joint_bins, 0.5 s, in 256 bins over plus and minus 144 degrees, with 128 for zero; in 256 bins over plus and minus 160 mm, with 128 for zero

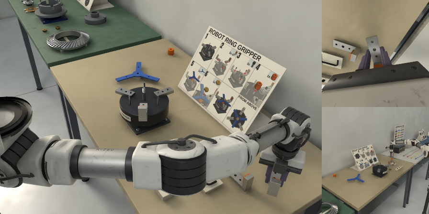R joints 45 98 -109 58 106 -78 153, 874 -207 65, 1 0 -100, 60 -80 1, 28. Torso joints 684. Base. Camera 276 -556 796, 41 68 -61, 86 -51 1

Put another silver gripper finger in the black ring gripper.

127 133 131 137 129 125 118 0 128 128 128 128
